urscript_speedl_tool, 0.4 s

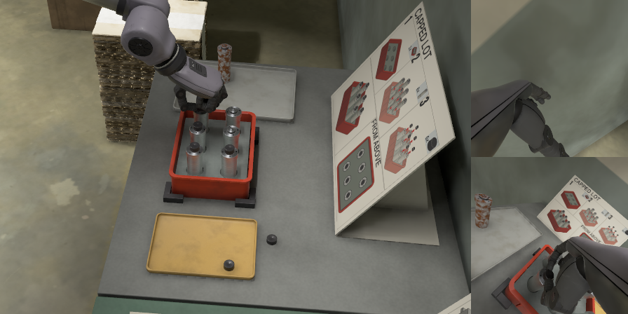R -37 836 1017, 0 100 0, 99 0 12, 6, tips 15 31 108, 22 59 110, 5 45 63, -12 43 56, -28 40 51. L 381 716 1656, 0 100 0, -100 0 8, 96, tips 15 12 123, 26 -105 124, 5 -106 125, -16 -106 122, -40 -102 103. Base. Camera 1751, 2 69 73, 100 -4 0

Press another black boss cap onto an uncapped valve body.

speedl(in_tool([-0.002, 0.001, -0.001, 0.00, 0.00, 0.08]), a=5) # right
rq_move(235) # right
set_thumb([-0.003, -0.017, 0.006]) # right
set_index([0.000, 0.018, 0.008]) # right
set_middle([0.000, 0.000, 0.000]) # right
set_ring([0.000, 0.000, 0.000]) # right
set_little([0.000, 0.000, 0.000]) # right
speedl(in_tool([0.000, 0.000, 0.000, 0.00, 0.00, 0.00]), a=5) # left
rq_move(0) # left
set_thumb([0.000, 0.000, 0.000]) # left
set_index([0.000, 0.000, 0.000]) # left
set_middle([0.000, 0.000, 0.000]) # left
set_ring([0.000, 0.000, 0.000]) # left
set_little([0.000, 0.000, 0.000]) # left
set_base([0.000, 0.000, 0.000])
